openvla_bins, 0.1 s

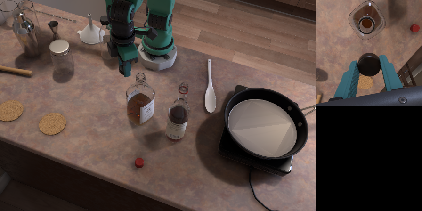R -106 -117 1016, -6 58 81, 42 75 -51, 34. Camera 1969, 6 -58 -81

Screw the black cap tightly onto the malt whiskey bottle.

137 123 126 128 118 115 0
